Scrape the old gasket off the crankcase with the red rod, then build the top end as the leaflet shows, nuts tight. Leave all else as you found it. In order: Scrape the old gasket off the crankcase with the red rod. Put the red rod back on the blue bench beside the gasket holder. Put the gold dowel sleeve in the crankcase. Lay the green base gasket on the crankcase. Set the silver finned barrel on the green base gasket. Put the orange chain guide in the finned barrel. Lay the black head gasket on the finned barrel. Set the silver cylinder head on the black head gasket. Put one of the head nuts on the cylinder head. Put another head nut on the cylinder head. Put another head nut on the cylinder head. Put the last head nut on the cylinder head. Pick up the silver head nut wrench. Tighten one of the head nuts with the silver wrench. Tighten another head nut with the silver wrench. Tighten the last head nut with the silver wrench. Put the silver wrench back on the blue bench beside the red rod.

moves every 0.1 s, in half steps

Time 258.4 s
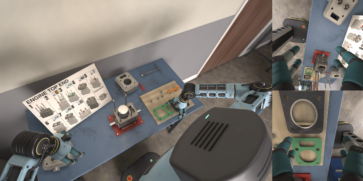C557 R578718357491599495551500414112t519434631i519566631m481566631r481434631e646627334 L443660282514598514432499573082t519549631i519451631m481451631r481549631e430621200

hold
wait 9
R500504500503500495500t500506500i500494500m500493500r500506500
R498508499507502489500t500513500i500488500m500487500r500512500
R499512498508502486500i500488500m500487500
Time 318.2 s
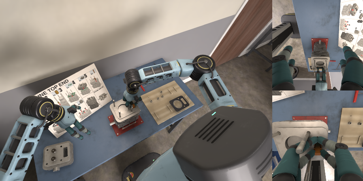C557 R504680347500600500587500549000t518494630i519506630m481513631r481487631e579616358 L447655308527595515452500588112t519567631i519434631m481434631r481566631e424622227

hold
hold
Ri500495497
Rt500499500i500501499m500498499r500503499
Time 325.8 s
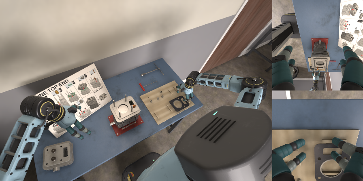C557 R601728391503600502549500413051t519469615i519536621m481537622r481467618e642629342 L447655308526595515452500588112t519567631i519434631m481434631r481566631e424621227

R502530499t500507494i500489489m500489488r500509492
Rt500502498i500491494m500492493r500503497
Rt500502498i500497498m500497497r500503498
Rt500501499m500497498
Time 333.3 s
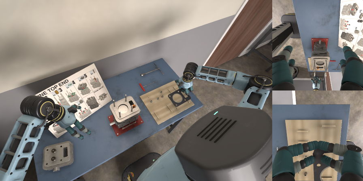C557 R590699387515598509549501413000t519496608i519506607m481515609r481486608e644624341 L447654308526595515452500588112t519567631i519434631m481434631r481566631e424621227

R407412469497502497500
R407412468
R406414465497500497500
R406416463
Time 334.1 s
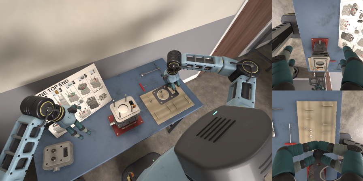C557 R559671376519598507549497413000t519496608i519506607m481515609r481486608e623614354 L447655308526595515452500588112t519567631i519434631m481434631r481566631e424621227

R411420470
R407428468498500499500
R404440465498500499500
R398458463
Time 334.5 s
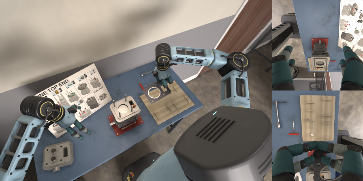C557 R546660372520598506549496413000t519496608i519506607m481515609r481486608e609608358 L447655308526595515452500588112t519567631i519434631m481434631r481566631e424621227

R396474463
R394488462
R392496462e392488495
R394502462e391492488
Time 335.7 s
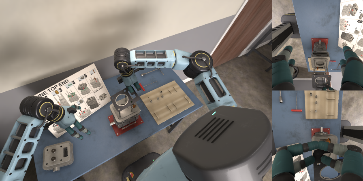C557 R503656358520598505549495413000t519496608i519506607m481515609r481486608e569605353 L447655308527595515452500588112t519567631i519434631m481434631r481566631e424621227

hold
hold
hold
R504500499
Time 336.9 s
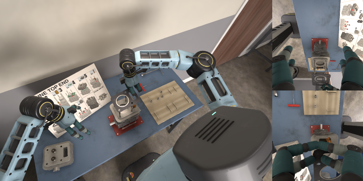C557 R504661357511599499548494413000t519496608i519506607m481515609r481486608e574608355 L447655308527595515452500588112t519567631i519434631m481434631r481566631e424621227

R511540497486500523500
R509538496490500516500
R505526495
R503514497
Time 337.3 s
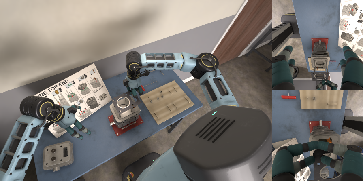C557 R505667357502600493549493413000t519496608i519506607m481515609r481486608e580612358 L447655308527595515452500588112t519567631i519434631m481434631r481566631e424621227

hold
hold
hold
R501500502499500502500
R498502506497500503500
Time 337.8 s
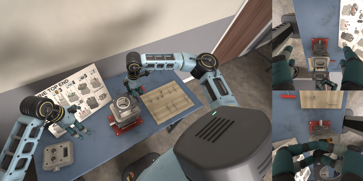C557 R505667357502600493549493413000t519496608i519506607m481515609r481486608e581613358 L447655308527595515452500588112t519567631i519434631m481434631r481566631e424621227

hold
hold
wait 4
R503500497
R503502497
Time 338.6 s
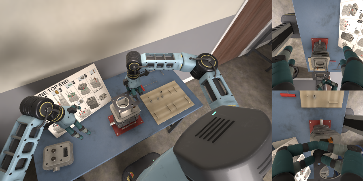C557 R504668358501600492549493413000t519496608i519506607m481515609r481486608e581613358 L447655308527595515452500588112t519567631i519434631m481434631r481566631e424621227

R503504497
R502506499
R502508501
R502510501
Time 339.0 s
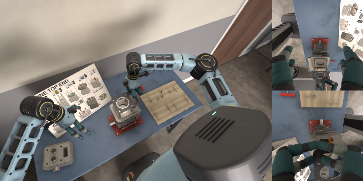C557 R504669357501600492549493413000t519496608i519506607m481515609r481486608e580614358 L447655308527595515452500588112t519567631i519434631m481434631r481566631e424621227

R502510499
hold
hold
R502500499
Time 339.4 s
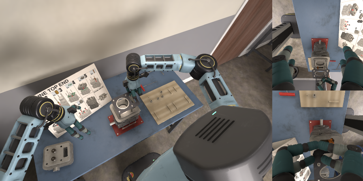C557 R504670357501600492549493413000t519496608i519506607m481515609r481486608e580614358 L447655308527595515452500588112t519567631i519434631m481434631r481566631e424621227

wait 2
R502514499
R504528501
R504540499
R504544499
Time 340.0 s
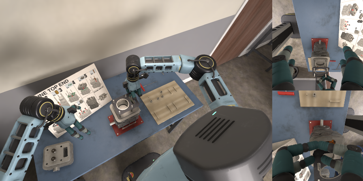C557 R504674358501600492549492413000t519496608i519506607m481515609r481486608e580616359 L447655308527595515452500588112t519567631i519434631m481434631r481566631e424621227

R502542499
R502542499
R502542499
R502538499
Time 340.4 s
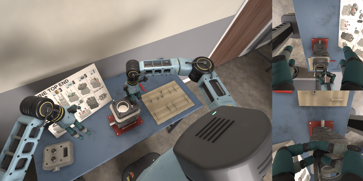C557 R504681357501600492549492413000t519496608i519506607m481515609r481486608e580619359 L447655308527595515452500588112t519567631i519434631m481434631r481566631e424621227

R502528499
hold
hold
hold
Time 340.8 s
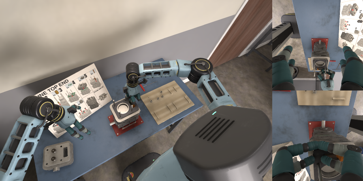C557 R504685357501600492549493413000t519496608i519506607m481515609r481486608e580621359 L447655308527595515452500588112t519567631i519434631m481434631r481566631e424621227

hold
Rt500505495i500491493m500488490r500511492
Rt500495499i500502498m500496495r500503497
Rt500484501i500514501m500506499r500493500
Rt500481502i500518502m500510500r500489501
Rr500488502
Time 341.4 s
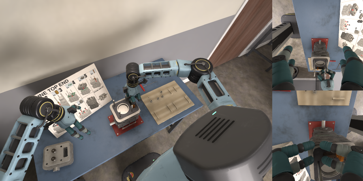C557 R504685357501600492549493413015t519484609i519515608m481518608r481482608e580621359 L447655308527595515452500588112t519567631i519434631m481434631r481566631e424621227

Rr500493501
Rt500497500
hold
R504490499
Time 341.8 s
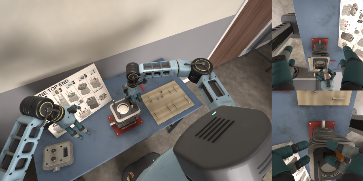C557 R504685357501600492549493413032t519476609i519524609m481524609r481476609e580621359 L447655308527595515452500588112t519567631i519434631m481434631r481566631e424621227

R506472500
R515452506
R528436513
R536432520
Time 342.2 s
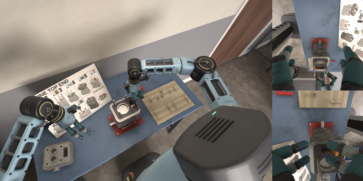C557 R506677359500600492549493413032t519476609i519524609m481524609r481476609e582618359 L447655308527595515452500588112t519567631i519434631m481434631r481566631e424621227

R539438518
R529454514
R519472507
hold
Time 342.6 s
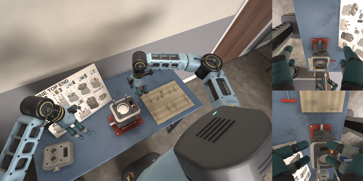C557 R510670361500600492549493413032t519476609i519524609m481524609r481476609e587615360 L447655308527595515452500588112t519567631i519434631m481434631r481566631e424621227

hold
hold
hold
R534478490500506506500t500493506i500508506m500507506r500493506 L485518488503520503500t500499500i500501500m500501500r500499500
R565454482500514515500t500497503i500504503m500503503r500497503 L462538478504542507500
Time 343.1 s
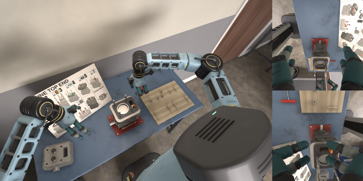C557 R511669361500600492549493413034t519475610i519525610m481525610r481475610e588614360 L446655307527595515454499589112t519566631i519434631m481434631r481566631e424621226

R598432472498522522500t500486513i500516516m500516516r500484516 L437560465507568514500t500493502i500510503m500510503r500489503
R619418465497526528500t500490510i500509511m500509511r500491511 L422572457508586519500t500497500i500503500m500503500r500497500
R629410463494528530500t500486514i500518516m500519516r500481516e672488460 L411578452508598519500t500490503i500517504m500516504r500484504
R631410464494528530500i500507508m500507508r500493508 L406580447507602520500t500499499i500499499m500499499r500501499
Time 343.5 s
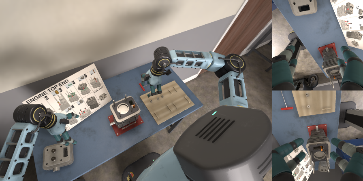C557 R528657356484598493537499407061t519461624i519539624m481539624r481461624e613612358 L434666301524597508496493600104t519561633i519441633m481441633r481559633e425624222

R615420470495524526500t500485507i500516507m500516507r500484507 L407580443507604520500t500492502i500514503m500514503r500486503
R593438477495518519500t500477504i500523503m500522503r500478503 L408580439509604523500t500502497i500495497m500496497r500505497
R559462487495512511500i500521502r500479502 L410582439509604521500t500493501i500513501m500513501r500487501
L412586442509604521500t500502498i500494497m500494497r500506497
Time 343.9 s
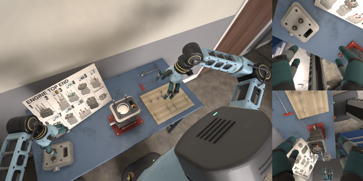C557 R544646353470595494526502403107t519438631i519561631m481560631r481439631e634613348 L418680292515599501553491584094t519557632i519446633m481446633r481554633e426625218

R511492499 L413586444509602521500t500493501i500510501m500510501r500489501
Rt500499500m500502500 L415580447509598521500t500505499i500493498m500493498r500507498
L428566452508582519500t500503499i500494498m500494498r500506498
L444550461506564516500
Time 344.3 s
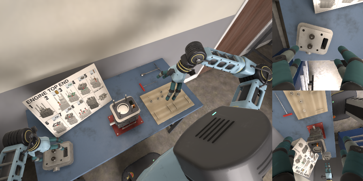C557 R545645353470595493525501403112t519434631i519566631m481566631r481434631e635613347 L403693284505600500590495543094t519557632i519447632m481447632r481553632e427626213

L467530475503538511500
L485514488
hold
L501500498500502500500
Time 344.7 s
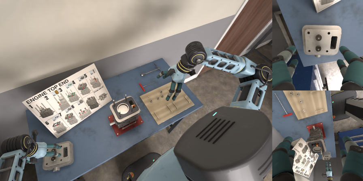C557 R545645353470595493525500403112t519434631i519566631m481566631r481434631e635613347 L399697281501600501596499527100t519558631i519442631m481442631r481558631e428626211

hold
L502498499
hold
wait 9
L501512502t500489500i500511500m500511500r500489500
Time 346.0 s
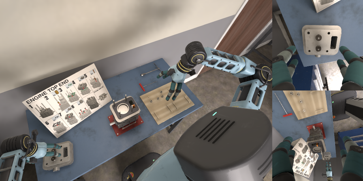C557 R545645353470595493525500403112t519434631i519566631m481566631r481434631e635613347 L399697281501600500596499527100t519558631i519442631m481442631r481558631e428626211

L502526509t500490501i500516502m500516502r500484502
L503536511t500497500i500504500m500504500r500496500
L503540511501500502500t500491500i500510500m500510500r500490500
L502542509t500491499i500509499m500509499r500491499
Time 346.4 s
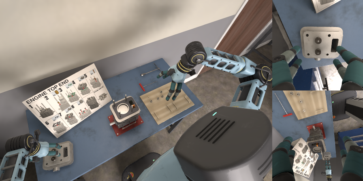C557 R545645353470595493525500403112t519434631i519566631m481566631r481434631e635613347 L399703282501600500596499527082t519550632i519452632m481452632r481548632e427627214

L500542506e493506519
L499542502t500490499i500511499m500511499r500489499
L500540500t500488500i500512500m500512500r500488500
L502538499t500488500i500511500m500511500r500489500
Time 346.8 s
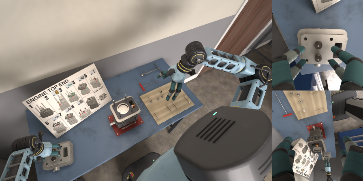C557 R545645353470595493525500403112t519434631i519566631m481566631r481434631e635613347 L398710283501600501596499527055t519536631i519465631m481465631r481535631e426629216

L504534499t500489498i500518497m500518497r500482497
L504524499t500496500i500504500m500504500r500496500
Lt500485497i500522494m500522494r500478494
L504504499500502500500t500501501i500496501m500496501r500505501
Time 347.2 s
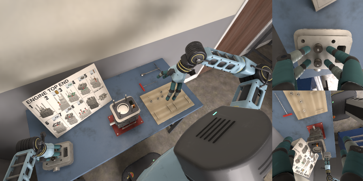C557 R545645353470595493525500403112t519434631i519566631m481566631r481434631e635613347 L399714283500600501596499527035t519527630i519476630m481476630r481524630e426630217

hold
Li500488502m500488502r500512502
Lt500506501i500493501m500493501r500506501
hold
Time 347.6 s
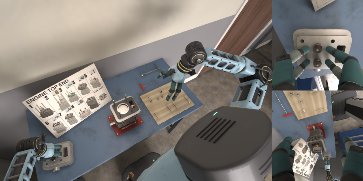C557 R545645353470595493525500403112t519434631i519566631m481566631r481434631e635613347 L399715283501600501597499526038t519527631i519473631m481473631r481527631e426630217

L502498501
Lt500502501r500502501
hold
Lt500496500i500504500m500504500r500496500
Lt500494500r500495500
L502500499i500505500
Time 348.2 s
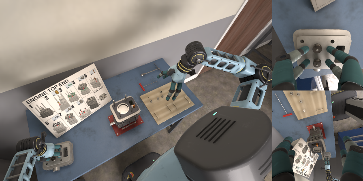C557 R545645353470595493525500403112t519434631i519566631m481566631r481434631e635613347 L399714283501600501597499526036t519526631i519474631m481474631r481526631e426630218

Lt500494500i500505500m500504500r500495500
Lt500494500i500504500m500504500r500495500
Lt500494500i500504500m500504500r500495500
Lt500494500i500504500m500504500r500495500
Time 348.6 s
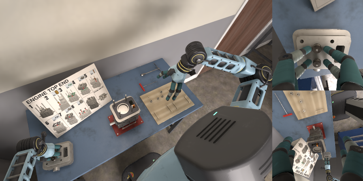C557 R545645353470595493525500403112t519434631i519566631m481566631r481434631e635613347 L399714283501600501597499526025t519520631i519479631m481478631r481521631e426630217

Lt500494500i500504501m500504501r500495500
Lt500494500i500504500m500504500r500495500
Lt500496500i500499500m500504500r500495500
Lt500499500m500501500r500495500
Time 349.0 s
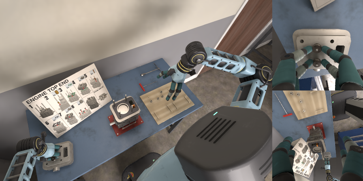C557 R545645353470595493525500403112t519434631i519566631m481566631r481434631e635613347 L399714284501600501597499526019t519516632i519480632m481481631r481516631e426630217

Lt500500499r500495500
Lt500491496i500512496m500511496r500490496
Lt500479490i500530486m500529486r500473485
Lt500469483i500543473m500542472r500460471
Lt500468480i500545468m500544467r500458466
Li500544469m500543468r500459467
hold
L501498498500498500500
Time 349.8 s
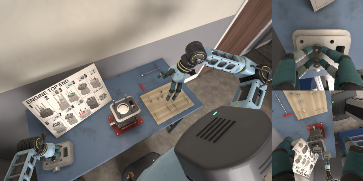C557 R545645353470595493525500403112t519434631i519566631m481566631r481434631e635613347 L399715284500600501597499526015t518513630i519482630m481484630r481512630e426630218

hold
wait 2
L501480498
L500456500
L502418501
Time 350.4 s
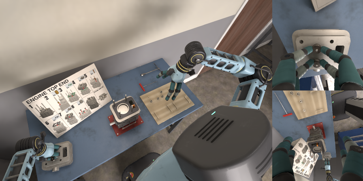C557 R545645353470595493525500403112t519434631i519566631m481566631r481434631e635613347 L399712284501600501596499526015t518513630i519482631m481484630r481512630e426629217

L505386503
L520358511500498500500
L534356521500496500500
L555368535500494500500
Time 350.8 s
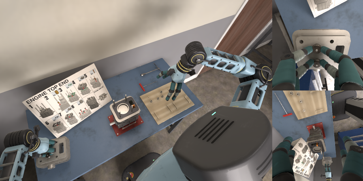C557 R545645352470595493525500403112t519434631i519566631m481566631r481434631e635613347 L402692286500600501596500528015t518513630i519482631m481484630r481512630e427626213

L571388543500492500500
L584400551500490500500
L592406553500490500500
L594410551500490500500
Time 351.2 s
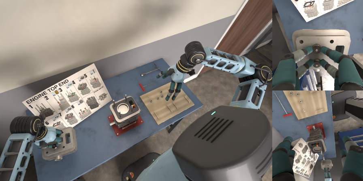C557 R545645353470595493525500403112t519434631i519566631m481566631r481434631e635613347 L414677294500600501594500533015t518513630i519482631m481484630r481512630e426625217

Re498500501 L597414550501490498500e488488555
L597418550501490498500e488486561
L594418551501490498500e490486570
L596414554500490500500e493482583
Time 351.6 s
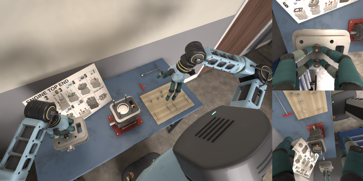C557 R545645353470595493525500403112t519434631i519566631m481566631r481434631e635613347 L429665302500600501592500538015t518513630i519482631m481484630r481512630e424623226

L595412556500490500500t501470481i500544468e496478588
L597408556500490500500e501474598
L597408556501490498500e507470599
L596410554501490498500e514460597
